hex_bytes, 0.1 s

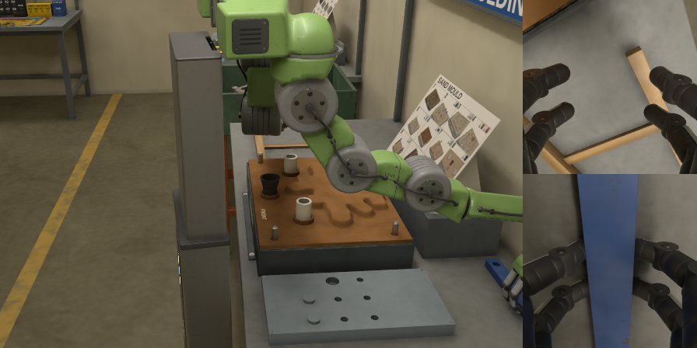R 634 874 1093, 0 100 0, -100 0 -8, 29, tips 19 -22 146, 18 23 146, -18 23 146, -18 -22 146. L 42 702 1861, 0 100 0, -91 0 42, 63, tips 18 39 146, 18 -40 146, -18 -39 146, -18 39 147. Base. Camera 891, 0 43 90, 100 0 0

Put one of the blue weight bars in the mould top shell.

7F9806783800800800E3D8008008008008008008008008008008008008007F87FF8008008007FF800800800800800800800800800800800800800800800
